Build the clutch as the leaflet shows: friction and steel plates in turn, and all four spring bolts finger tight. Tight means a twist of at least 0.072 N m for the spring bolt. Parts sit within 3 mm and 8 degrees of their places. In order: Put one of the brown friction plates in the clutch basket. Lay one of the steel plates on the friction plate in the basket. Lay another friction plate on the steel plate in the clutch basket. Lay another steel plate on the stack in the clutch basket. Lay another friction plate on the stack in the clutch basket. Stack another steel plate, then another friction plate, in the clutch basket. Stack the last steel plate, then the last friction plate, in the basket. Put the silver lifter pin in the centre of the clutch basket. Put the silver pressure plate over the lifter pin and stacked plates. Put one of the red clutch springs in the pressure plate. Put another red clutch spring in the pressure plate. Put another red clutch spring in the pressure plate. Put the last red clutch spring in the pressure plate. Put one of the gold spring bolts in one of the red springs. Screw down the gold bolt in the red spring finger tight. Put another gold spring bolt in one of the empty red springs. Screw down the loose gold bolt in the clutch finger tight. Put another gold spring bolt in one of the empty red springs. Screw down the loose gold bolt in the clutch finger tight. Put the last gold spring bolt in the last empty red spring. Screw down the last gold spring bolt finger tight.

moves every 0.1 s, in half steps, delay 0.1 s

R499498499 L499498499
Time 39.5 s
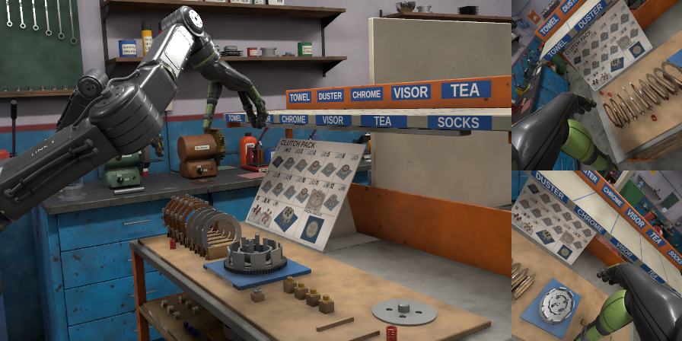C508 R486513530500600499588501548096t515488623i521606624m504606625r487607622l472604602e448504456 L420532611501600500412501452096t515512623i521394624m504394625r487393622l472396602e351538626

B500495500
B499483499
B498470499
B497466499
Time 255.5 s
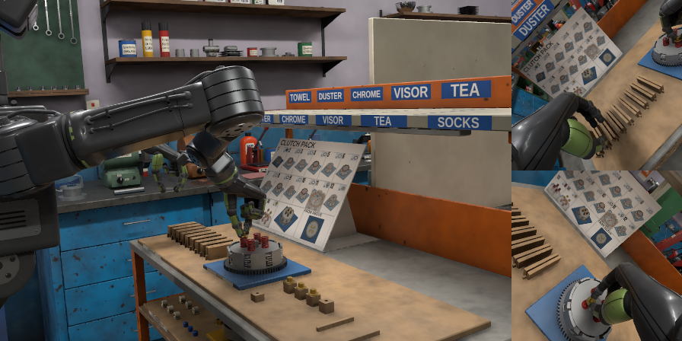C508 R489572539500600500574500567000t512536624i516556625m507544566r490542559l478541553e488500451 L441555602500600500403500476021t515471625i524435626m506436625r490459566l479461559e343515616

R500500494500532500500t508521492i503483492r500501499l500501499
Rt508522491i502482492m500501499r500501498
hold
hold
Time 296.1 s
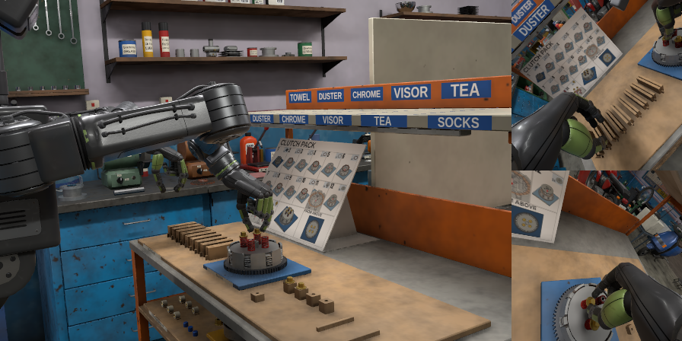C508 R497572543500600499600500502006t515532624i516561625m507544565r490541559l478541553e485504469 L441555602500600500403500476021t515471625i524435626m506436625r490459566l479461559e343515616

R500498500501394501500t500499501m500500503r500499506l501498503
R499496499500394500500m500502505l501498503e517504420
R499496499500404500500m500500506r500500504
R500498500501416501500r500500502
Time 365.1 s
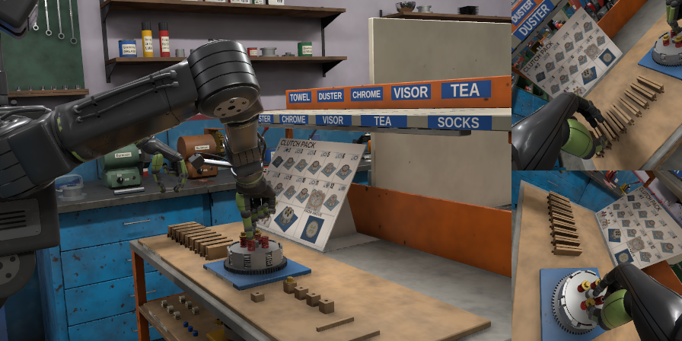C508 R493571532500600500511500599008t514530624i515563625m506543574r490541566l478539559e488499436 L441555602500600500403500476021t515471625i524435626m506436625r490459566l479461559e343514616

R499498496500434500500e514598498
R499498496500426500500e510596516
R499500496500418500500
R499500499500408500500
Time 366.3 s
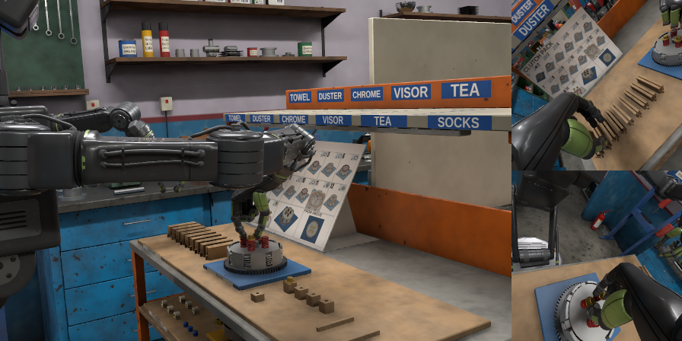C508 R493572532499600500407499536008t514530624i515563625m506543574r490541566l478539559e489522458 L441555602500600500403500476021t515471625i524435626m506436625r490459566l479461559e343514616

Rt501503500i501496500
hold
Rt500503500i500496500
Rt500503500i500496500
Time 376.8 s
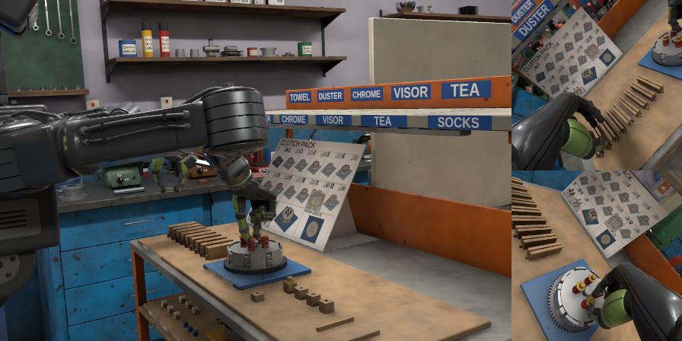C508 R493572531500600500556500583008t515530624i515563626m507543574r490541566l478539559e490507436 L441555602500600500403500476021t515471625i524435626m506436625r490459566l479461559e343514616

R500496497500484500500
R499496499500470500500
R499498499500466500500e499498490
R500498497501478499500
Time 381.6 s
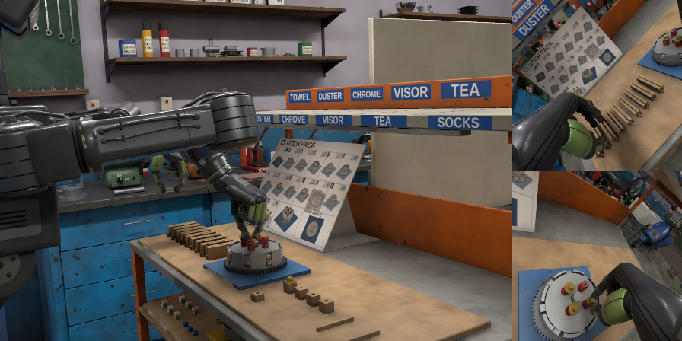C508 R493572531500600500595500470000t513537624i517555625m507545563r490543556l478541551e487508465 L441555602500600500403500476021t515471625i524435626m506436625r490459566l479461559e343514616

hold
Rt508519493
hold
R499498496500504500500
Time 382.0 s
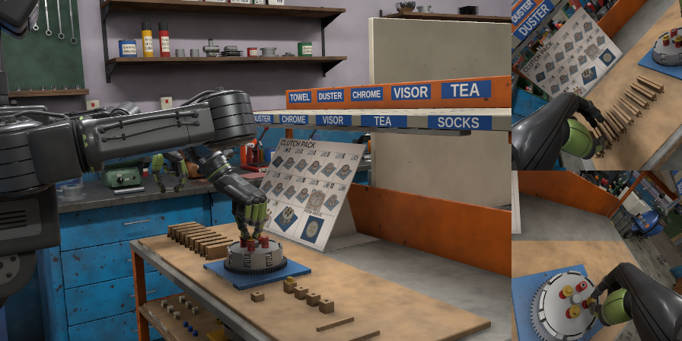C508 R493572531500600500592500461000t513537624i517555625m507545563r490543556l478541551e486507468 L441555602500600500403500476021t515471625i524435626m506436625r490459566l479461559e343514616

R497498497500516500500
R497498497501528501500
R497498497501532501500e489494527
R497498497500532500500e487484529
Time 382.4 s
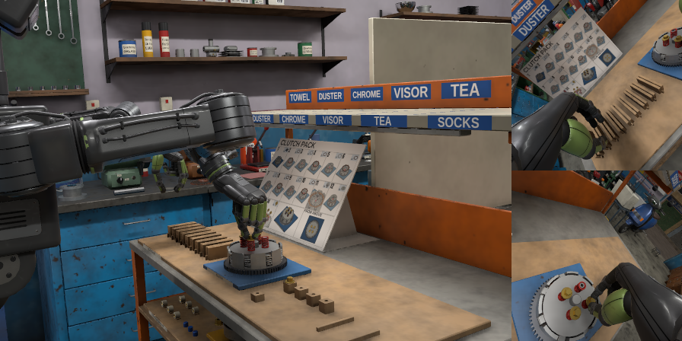C508 R493572531500600500587500451000t514537624i517556625m507545563r490543556l478541551e485509470 L441555602500600500403500476021t515471625i524435626m506436625r490459566l479461559e343514616

R497498497500520500500
hold
hold
R497498497500512500500t509520493i502484494
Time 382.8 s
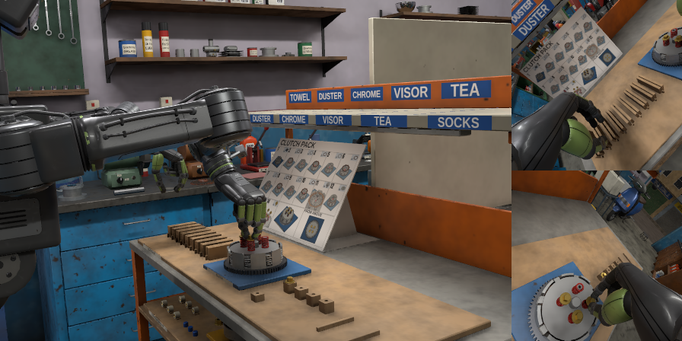C508 R493572531500600500578500438000t513537624i517556625m507545563r490543556l478541551e484506473 L441555602500600500403500476021t515471625i524435626m506436625r490459566l479461559e343514616

R497500497500526500500e490494521
R497500497500530500500e487486524
R497500497500528500500
hold
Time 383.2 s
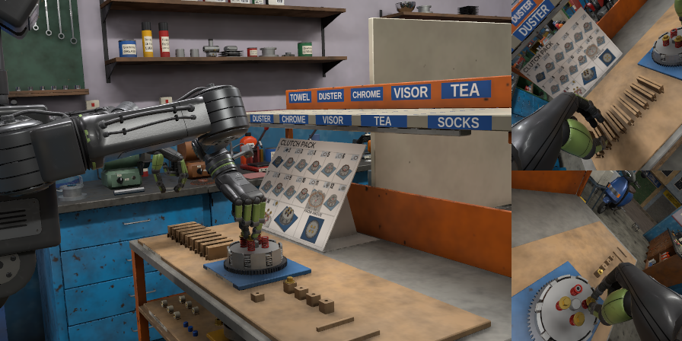C508 R493572531500600500568500427000t513537624i516556625m507545563r490543556l478541551e482505476 L441555602500600500403500476021t515471625i524435626m506436625r490459566l479461559e343514616

R497500497501506501500
hold
hold
Rt505514495i502488495
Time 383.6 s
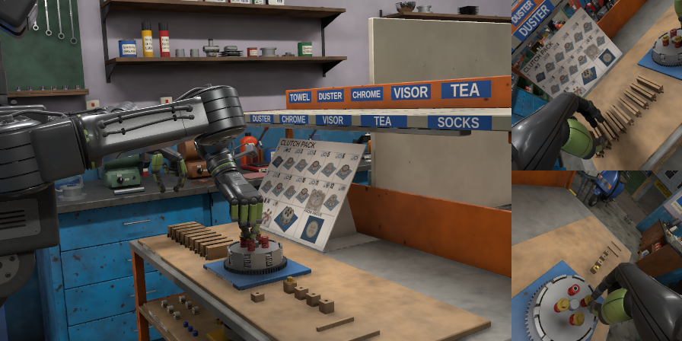C508 R492572530500600500562500422000t516538624i516556625m507545563r490543556l478541551e482506477 L441554602500600500403500476021t515471625i524435626m506436625r490459566l479461559e343514616

Rt501505499i500496499
Rt500499500i500501500
Rt500497500i500503500
Rt501495500i500505500
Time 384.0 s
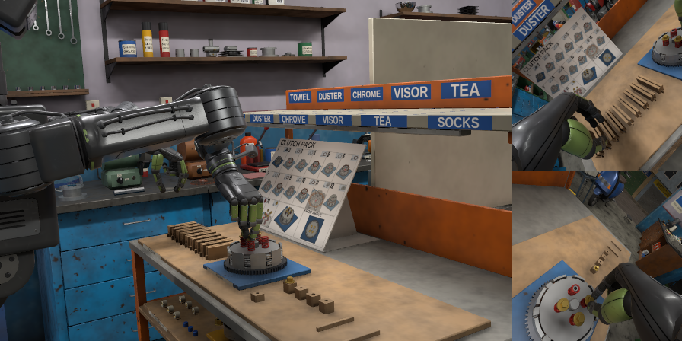C508 R492572531500600500562500421000t515537624i516557625m507545563r490543556l478541551e481506477 L441555602500600500403500476021t515471625i524435626m506436625r490459566l479461559e343514616

Rt500494500i499506500m500500502r500499502l500500503
Rt500495500i499505500m500499507r500498506l500499503
Rt499498500m500499505r500499504l501498506
R500496497500498500500i499500500
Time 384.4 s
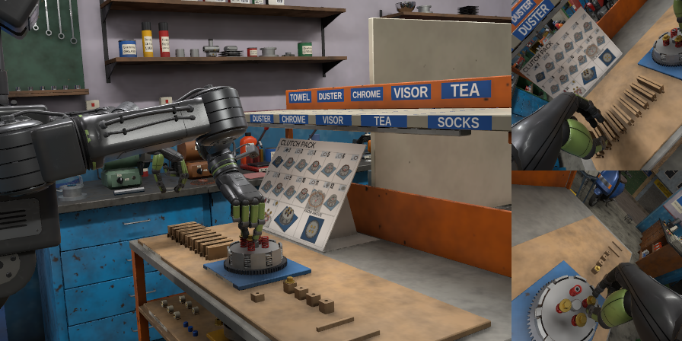C508 R493573531500600500562500422008t515530624i515563625m507544566r490542559l478541553e482506477 L441555602500600500403500476021t515471625i524435626m506436625r490459566l479461559e343514616

R500494497500494500500i500499500m499500502r500500502l500500503
R502494496500482500500l500500502
R502496496500448500500m500500502r500500502e509480472
R502498496501414499500m500500502r500500502
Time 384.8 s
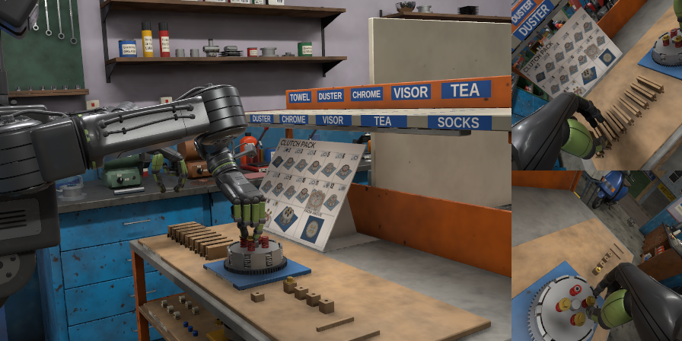C508 R493572531500600500571500430009t515530624i515564625m506543570r490541563l478540558e483503474 L441555602500600500403500476021t515471625i524435626m506436625r490459566l479461559e343514616

R500496497501400499500m500500502r500500502l501500501
R500496497500398500500m500500502e519476427
R500498497500398500500m500500502r500499501
R499498499500398500500m500500502r500499501e515492417
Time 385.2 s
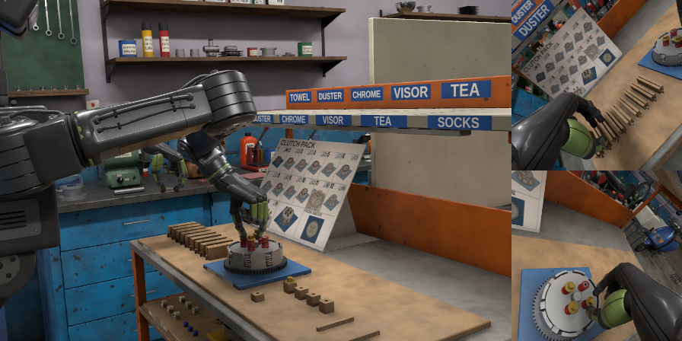C508 R493572531500600500599500489008t515530624i515564625m506543572r490541565l479539559e486499463 L441555602500600500403500476021t515471625i524435626m506436625r490459566l479461559e343514616

R499500499500396500500
R500498500501404501500r500500501e508504418
R500500497503440500500
hold
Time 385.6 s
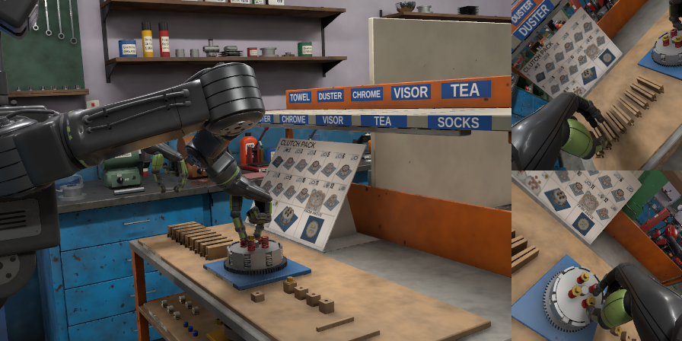C508 R493572531500600499579501561008t515530624i515564625m507543574r490540566l479539559e489499444 L441555602500600500403500476021t515471625i524435626m506436625r490459566l479461559e343514616

hold
R500498500
hold
R500498497500500500500
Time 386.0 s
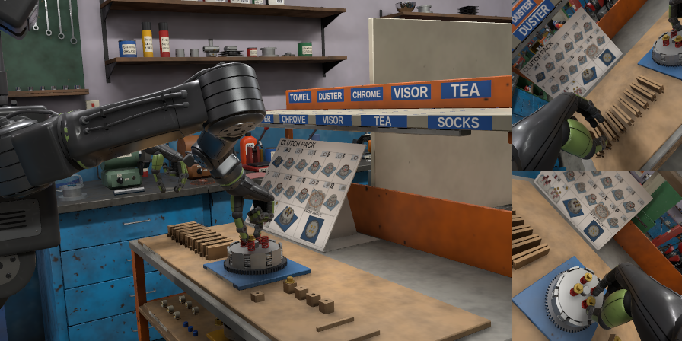C508 R493572531500600500574500568008t515530624i515564625m507543574r490540566l479539559e489499442 L441555602500600500403500476021t515471625i524435626m506436625r490459566l479461559e343514616

Rt500505500i500495500
hold
Rt501505500i501495500
Rt501505500i501494500
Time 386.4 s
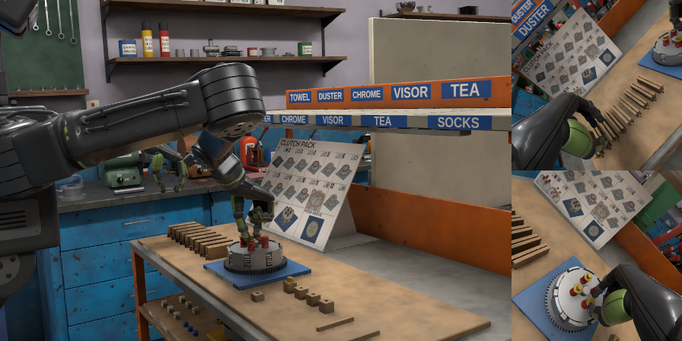C508 R493572531500600500574500568002t515534625i516559626m507543574r490540566l479539559e489499442 L441555602500600500403500476021t515471625i524435626m506436625r490459566l479461559e343514616

Rt500500499
Rt500502500
R500500497t501510497i501492497m500500499r500500499l500500499
Rt502518495i503485494m500500497r500500497l500500497
Rt502523491i503481491
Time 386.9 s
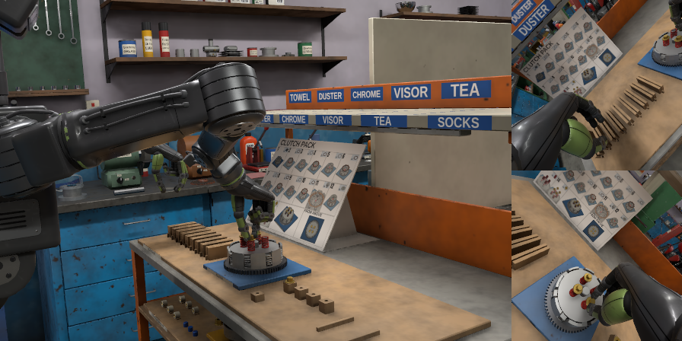C508 R493572531500600500574500568000t515534625i516556626m506543574r490540566l479539559e489499442 L441555602500600500403500476021t515471625i524435626m506436625r490459566l479461559e343514616

Rm500500497r500500497l501500497
Ri504481492m500500497r500500497
Rm500500497l501501498
R500498497500514500500m500500497r500500497l500500498
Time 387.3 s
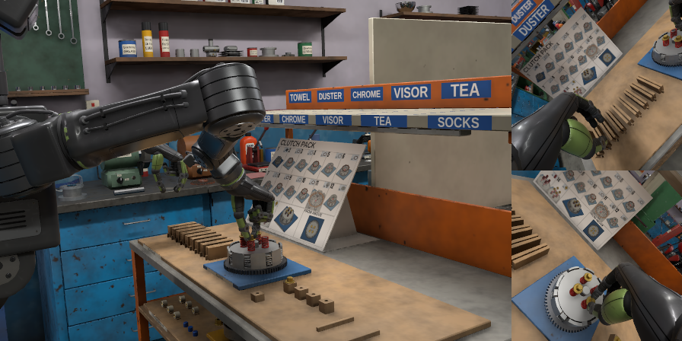C508 R493572531500600500574500568000t516536624i516556625m507543569r490540561l479540555e489499442 L441555602500600500403500476021t515471625i524435626m506436625r490459566l479461559e343514616

R500500497500538500500
R500500497500554500500m500500497r500501497l500500498e498496544
R500500497500558500500
R500500494500558500500t504521492m500500497r500501498l500501498
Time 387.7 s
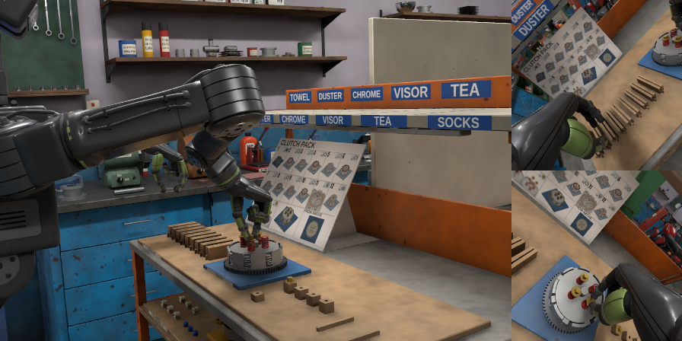C508 R493572531500600500588500548000t513536624i516555625m507543567r490540559l479540553e488499448 L441555602500600500403500476021t515471625i524435626m506436625r490459566l479461559e343514616

R500500494500560500500e493500551
R500500494499546501500
R499500493499522501500t509521492m500501499r500501499l500501499
R499500493
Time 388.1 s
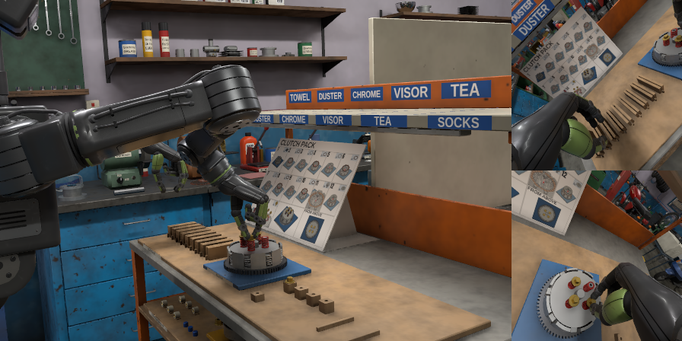C508 R493572531500600500600500509000t510537624i517554625m507543564r490541557l478541551e487499458 L441555602500600500403500476021t515471625i524435626m506436625r490459566l479461559e343514616

hold
Rt511521492m500501499r499501499
Rt505511497i501491497r500501500
Rt499500500i500499500m500499500r500499500
Rt500498500i500502500m500499501r500499500
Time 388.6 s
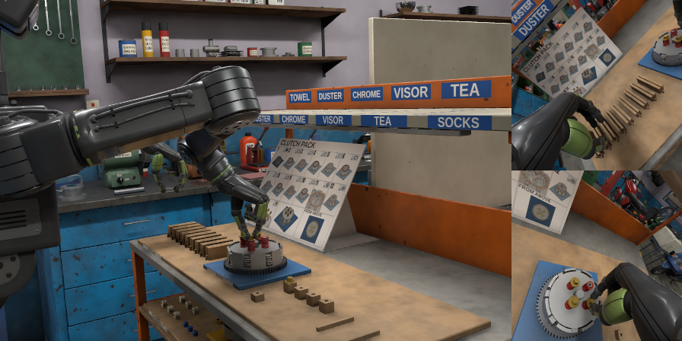C508 R493572531500600501600500506000t510536624i517555625m507545562r490543556l478542551e487499458 L441555602500600500403500476021t515471625i524435626m506436625r490459566l479461559e343514616

Rt500496500i499504500
Rt502494500i499507500m500500502r500499502l500499501
Rt503496500i498507499m500498504r500499503l501498505
Rt504498500m500499506r500499507l500499504
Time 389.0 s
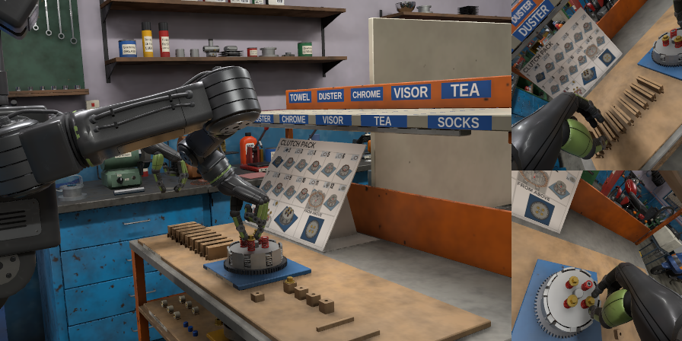C508 R493572530500600500600500506006t511531624i516561626m507544564r490541557l478541551e487499458 L441555602500600500403500476021t515471625i524435626m506436625r490459566l479461559e343514616

Ri499502500l501498504
Rr500500504l501499504
R499496499t501500500i500499500m500500502r500500502l501500504
R500486497500498500500m500500502r500500502
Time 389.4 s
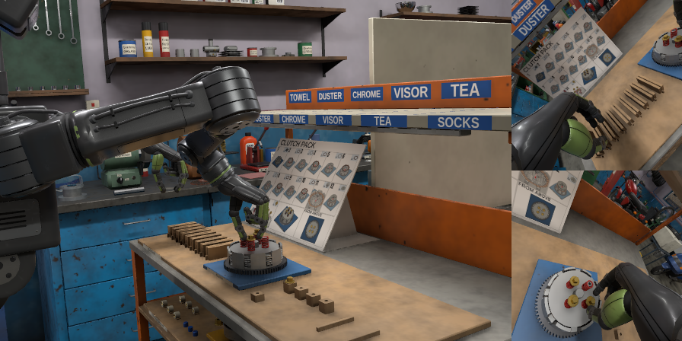C508 R493572531500600500600500506008t514530624i515565625m507543570r490540564l479539557e487499458 L441555602500600500403500476021t515471625i524435626m506436625r490459566l479461559e343514616

R502468496500494500500i500499500m499500502r500500502
R507470485500480500500m499500502l500500501
R518492469500458500500m500500502
R525510460501442499500m500500502e509506408
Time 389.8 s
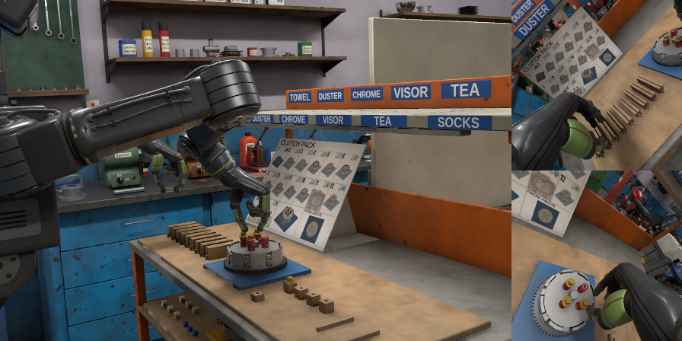C508 R495568528500600499597500523008t515530624i515564625m506543572r490540566l479539560e488497450 L441555602500600500403500476021t515471625i524435626m506436625r490459566l479461559e343514616

R528516457501436499500m500501502e505512401
R529516455500434500500e499516401
R528516457500434500500e492512411
R526514458500436500500
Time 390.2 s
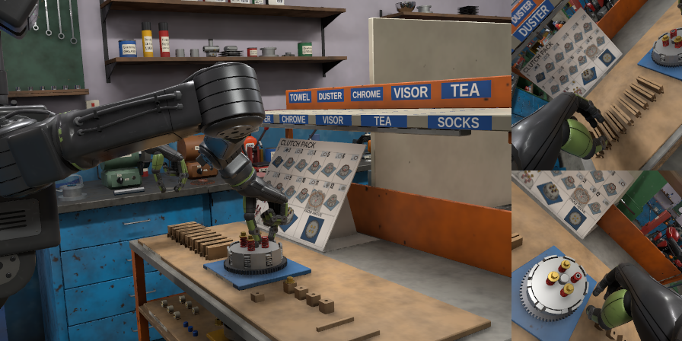C508 R501572520500600500578500562008t515530624i515564625m506543574r490540566l479539560e488499434 L441555602500600500403500476021t515471625i524435626m506436625r490459566l479461559e343514616

R525514457500438500500
R524514461501440501500
R523512464500444500500
R522512465500448500500
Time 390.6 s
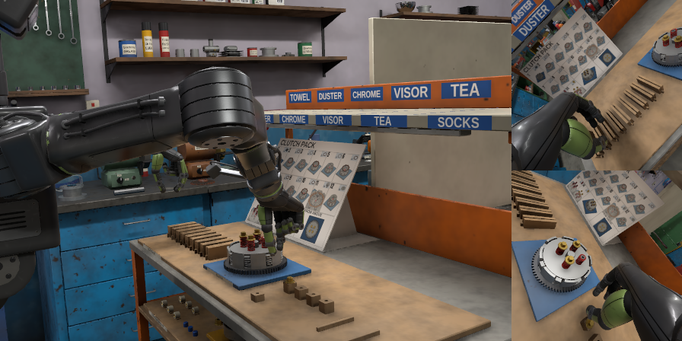C508 R507576511500600500538500593008t515530624i515564625m506543574r490540566l479539560e485502417 L441555602500600500403500476021t515471625i524435626m506436625r490459566l479461559e343514616

R521514467500448500500e496546470
R521516467501446499500
R513526473500460500500
R505534487
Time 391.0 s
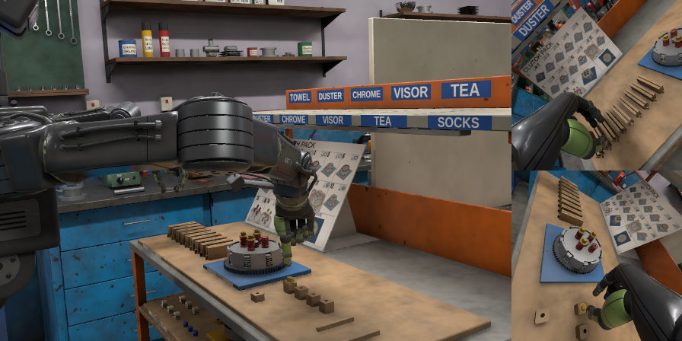C508 R512579504500600500506500600008t515530624i515564625m506543574r490540566l479539560e485510413 L441555602500600500403500476021t515471625i524435626m506436625r490459566l479461559e343514616

R499536499500496500500
R497532500
R497520500
R499508499
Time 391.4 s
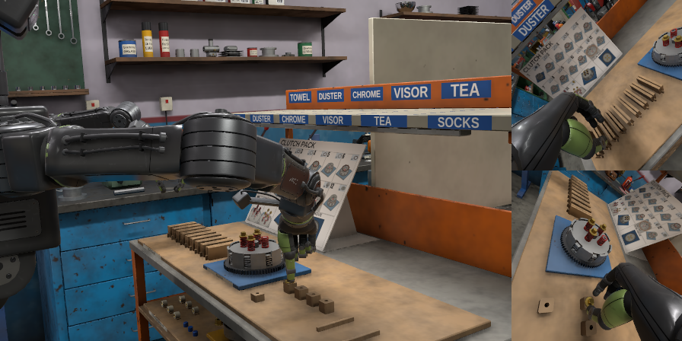C508 R512587504500600500502500600008t515530624i515564625m506543574r490540566l479539560e486516414 L441555602500600500403500476021t515471625i524435626m506436625r490459566l479461559e343514616

hold
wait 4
R497496500
hold
hold
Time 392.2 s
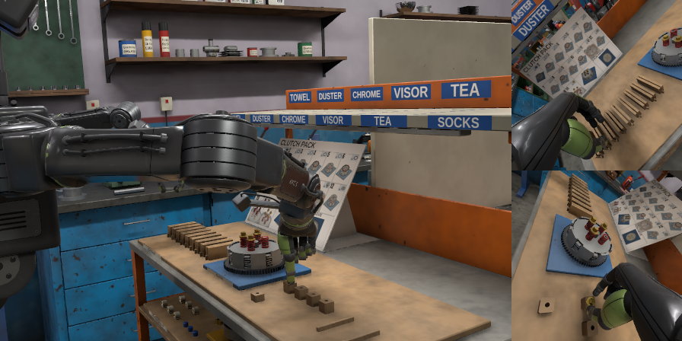C508 R512587504500600500502500600008t515530624i515564625m506543574r490540566l479539560e486516414 L441555602500600500403500476021t515471625i524435626m506436625r490459566l479461559e343514616

Rt500501500i500498500
Rt500504500i500495500
hold
Rt500504500i501495500
Rt500504500i501495500
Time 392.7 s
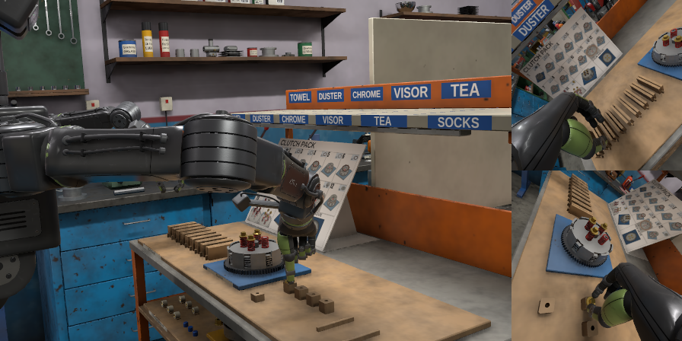C508 R512587504500600500502500600003t515534624i516559625m506543574r490540566l479539560e486516414 L441555602500600500403500476021t515471625i524435626m506436625r490459566l479461559e343514616

Ri500495500
Rt500501499i500498499
Rt501505498i501494497m500500498r500500499l500500498
Rt501507498i501493497m500500497r500500497
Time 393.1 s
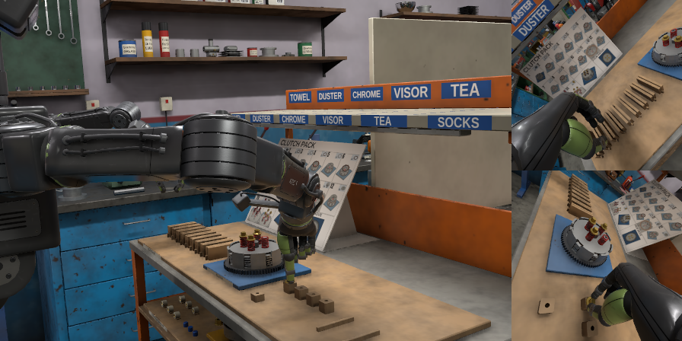C508 R512587504500600500502500600000t515535624i516556625m506544574r490540566l479539559e486516414 L441555602500600500403500476021t515471625i524435626m506436625r490459566l479461559e343514616

Ri501494498m500500497l501500497
Rm500500497r500500497
Rm500500497r500500497l501500498
Rm500500497r500500497l500500498
hold
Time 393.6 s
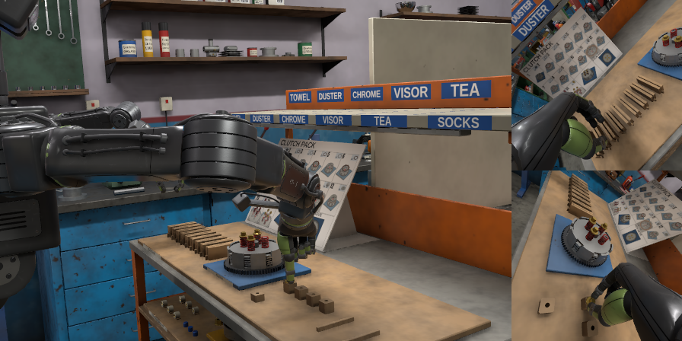C508 R512587504500600500502500600000t515535624i516556625m506544569r490540561l479539556e486516414 L441555602500600500403500476021t515471625i524435626m506436625r490459566l479461559e343514616

Rm500500497r500501498l500500498
hold
R499486499
R499470499m500501498r499501498l500501499
R497450503500496500500
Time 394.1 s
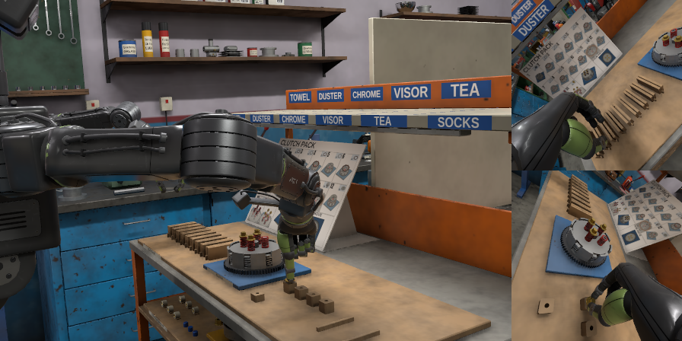C508 R512585504500600500502500600000t515535624i516556625m506544566r490541559l479540554e486515414 L441555602500600500403500476021t515471625i524435626m506436625r490459566l479461559e343514616

R496436510500488500500e501474507
R489442527500468500500
R482462548500446500500
R477474560500434500500
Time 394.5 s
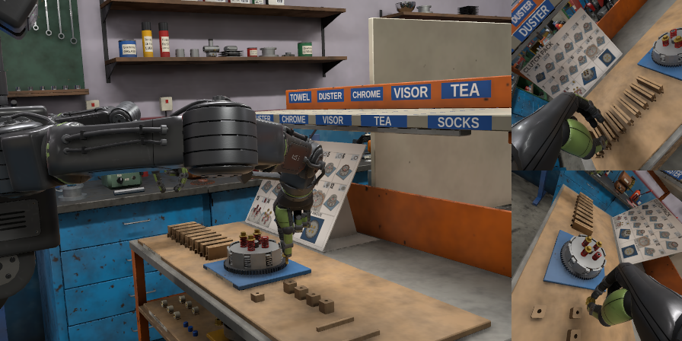C508 R510574508500600500485500599000t515535624i516556625m506545565r490541558l478540553e486511416 L441554602500600500403500476021t515471625i524435626m506436625r490459566l479461559e343514616

R476474565500430500500
R476474562500430500500e514506608
R475474560500430500500e506498616
R475474560500430500500e494498622
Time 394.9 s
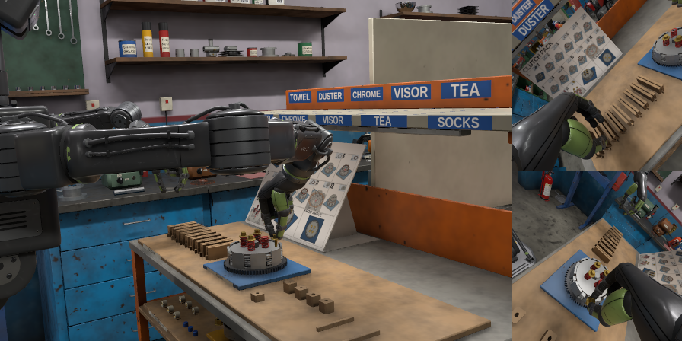C508 R505568524500600500431500573000t515535624i516556625m506545565r490541558l478540553e491514443 L441555602500600500403500476021t515471625i524435626m506436625r490459566l479461559e343514616

R476476559500432500500e484498631
R481488546500446500500
R485504531500462500500
R493510513500480500500
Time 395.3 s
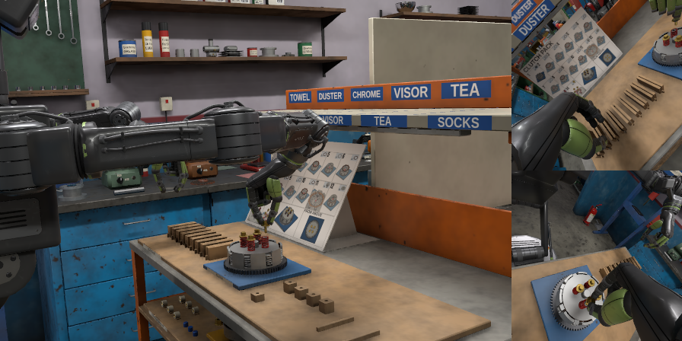C508 R501565535500600500409500541000t515535624i516556625m506545565r490541558l478540553e488513462 L441555602500600500403500476021t515471625i524435626m506436625r490459566l479461559e343514616

hold
hold
R499498496501500499500
R499498499
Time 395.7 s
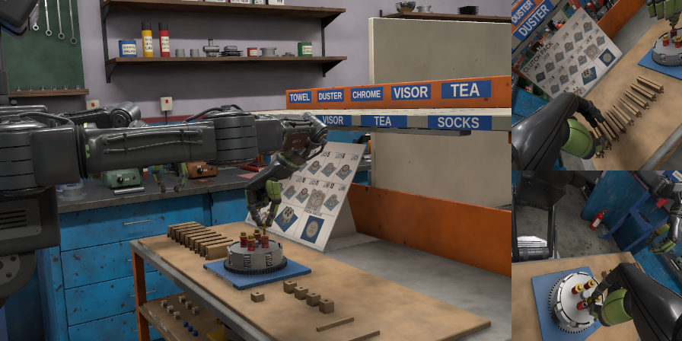C508 R501567536500600500407500536000t515535624i516556625m506545565r490541558l478540553e486515468 L441555602500600500403500476021t515471625i524435626m506436625r490459566l479461559e343514616

hold
R500500497503500503500
R503502494508500506500
R502504493508500506500
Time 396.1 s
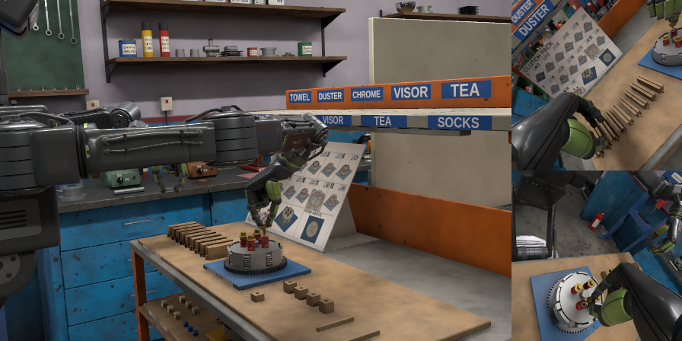C508 R501567536498600503407497536000t515535624i516556625m506545565r490541558l478540553e487516467 L441555602500600500403500476021t515471625i524435626m506436625r490459566l479461559e343514616

R500506494
R497506497
R499506499
hold
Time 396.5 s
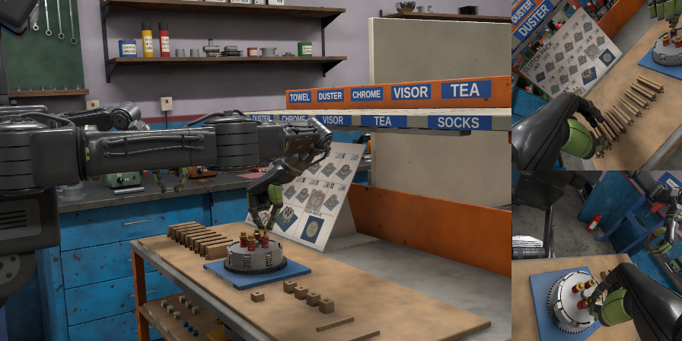C508 R501569536496600505407495536000t515535624i516556625m506545565r490541558l478540553e487517467 L441555602500600500403500476021t515471625i524435626m506436625r490459566l479461559e343514616

hold
hold
hold
hold
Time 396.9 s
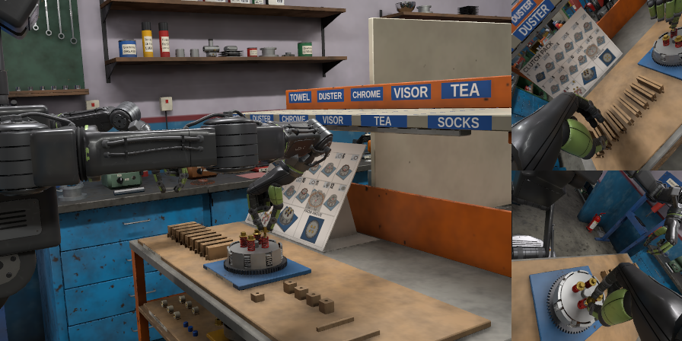C508 R501569536496600504407495536000t515535624i516556625m506545565r490541558l478540553e487517467 L441555602500600500403500476021t515471625i524435626m506436625r490459566l479461559e343514616

R499498496
R497498494
hold
hold
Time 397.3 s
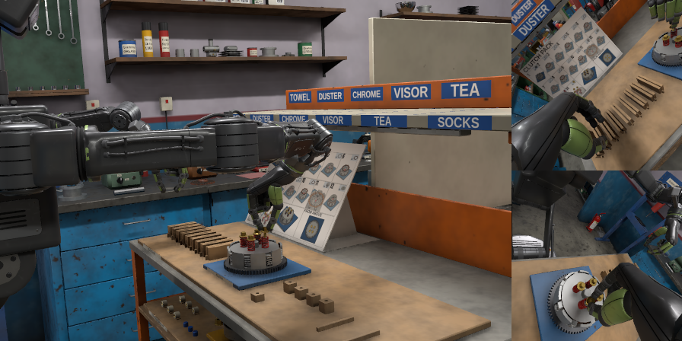C508 R501569536496600504407495536000t515535624i516556625m506545565r490541558l478540553e487517466 L441555602500600500403500476021t515471625i524435626m506436625r490459566l479461559e343514616

R499502499497500497500
R497508500492500494500t501511497i502490497r500501500l500501499
R496508501493500496500t502516494i503485494r500501499
R496508498497506497500m500500499r500501499
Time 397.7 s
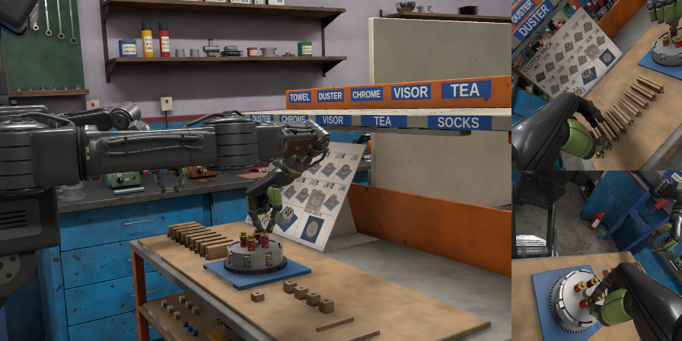C508 R501571536499600500407499536000t515536624i517556625m506545565r490542557l478541552e486517468 L441555602500600500403500476021t515471625i524435626m506436625r490459566l479461559e343514616

R499504496499532499500t502517494i502484494r500501499
R499500496499560499500m500500498r500501499l500500499e520492431
R502500496501584499500
R502502496501596499500e514476404
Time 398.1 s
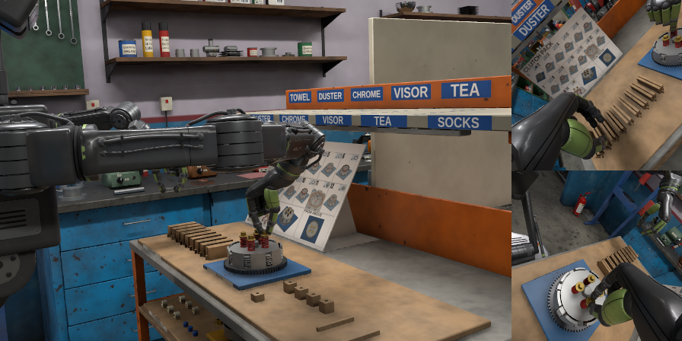C508 R501571536501600499423501563000t514536624i517555625m506545563r490543556l478542551e489516460 L441555602500600500403500476021t515471625i524435626m506436625r490459566l479461559e343514616

R500502497501594501500
R500502497501588501500
R500500497501580501500e494436467
R500502497501566499500
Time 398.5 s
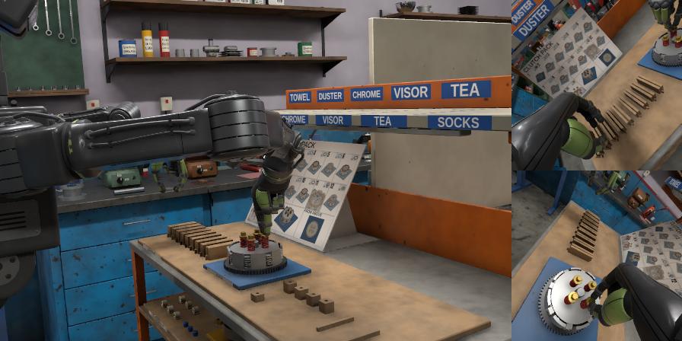C508 R501571536500600500481500598000t514536624i517555625m506545563r490543556l478541551e490510442 L441555602500600500403500476021t515471625i524435626m506436625r490459566l479461559e343514616

R500502497501556499500
R500500497500554500500e481426521
R500500497500552500500
R500502497500552500500e481448532
